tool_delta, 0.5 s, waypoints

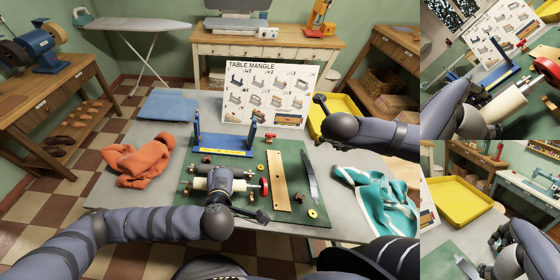R 405 451 380, 1 95 32, 97 -9 21, 23, tips 15 20 124, 15 74 125, 7 44 74, -10 40 66, -21 39 60. L 50 526 258, 5 95 32, -12 32 -94, 35, tips 17 -20 124, 21 -70 125, 3 -70 125, -13 -69 121, -27 -88 110. Base. Camera 613, 0 76 66, 100 0 0

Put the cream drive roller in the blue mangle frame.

R500500500500500500501t500500500i499501501m500500500r500500500l500500500 L501323433499499501486t502455481i499524492m501513495r500505499l500500500 B500500500
